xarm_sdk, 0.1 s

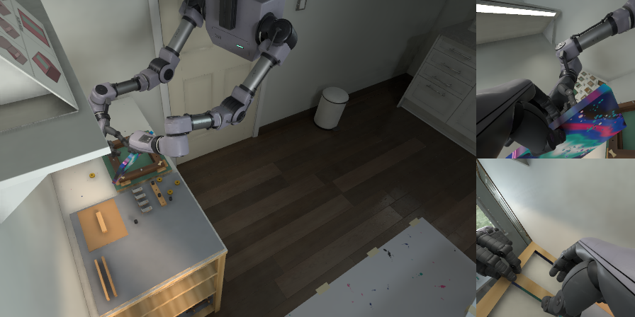R 664 -45 290, -24 85 -46, 96 26 -1, 32, tips 15 23 125, 23 70 126, 5 70 125, -11 40 66, -27 38 59. L 644 31 324, 14 -48 -87, -24 83 -50, 7, tips 15 -35 124, 21 -57 125, 5 -56 124, -12 -43 56, -28 -40 50. Base. Camera 1053 759 1142, -57 -38 -73, -62 78 8
right.set_servo_cartesian([664.2, -45.1, 289.9, -179.4, -62.4, 104.8])
right.set_gripper_position(284)
right.move_thumb(15.3, 23.2, 124.8)
right.move_index(22.6, 70.3, 125.6)
right.move_middle(5.0, 70.3, 125.4)
right.move_ring(-11.3, 40.4, 66.4)
right.move_little(-27.1, 37.6, 59.2)
left.set_servo_cartesian([643.5, 31.5, 324.2, -150.2, 0.2, -164.1])
left.set_gripper_position(58)
left.move_thumb(14.5, -34.8, 123.7)
left.move_index(21.3, -56.5, 124.6)
left.move_middle(5.0, -56.1, 124.3)
left.move_ring(-11.8, -42.8, 55.9)
left.move_little(-27.8, -40.2, 50.4)
base.move(0.0, 0.0, 0.0)

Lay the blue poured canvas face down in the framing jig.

right.set_servo_cartesian([661.9, -28.7, 282.9, -180.4, -62.6, 106.2])
right.set_gripper_position(283)
right.move_thumb(15.4, 23.0, 124.8)
right.move_index(22.6, 70.3, 125.7)
right.move_middle(5.0, 70.9, 125.0)
right.move_ring(-11.4, 40.4, 66.6)
right.move_little(-27.0, 37.6, 59.1)
left.set_servo_cartesian([643.5, 31.6, 324.7, -150.1, 0.2, -164.1])
left.set_gripper_position(0)
left.move_thumb(18.8, -66.0, 109.1)
left.move_index(20.3, -40.0, 116.9)
left.move_middle(5.0, -39.5, 114.6)
left.move_ring(-11.6, -42.9, 55.9)
left.move_little(-27.6, -40.3, 50.3)
base.move(0.0, 0.1, 0.0)
